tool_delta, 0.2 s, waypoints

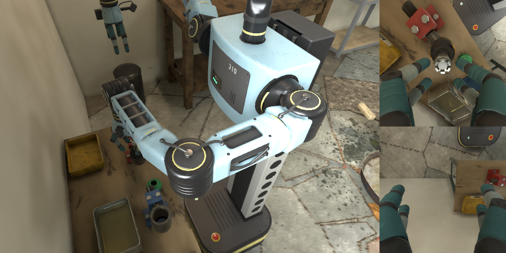R -271 444 867, 0 100 0, 41 0 -91, 112, tips 19 -66 131, 19 66 131, -19 66 131, -19 -66 131. L -187 620 505, 1 100 0, 96 -1 -28, 37, tips 18 27 131, 19 -27 131, -19 -26 131, -19 26 131. Base. Camera 778, 0 72 69, 100 0 0

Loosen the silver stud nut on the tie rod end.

R499500500500500500500 L500500500500500500481t501489500i500506500m500506500r500495500 B500500500
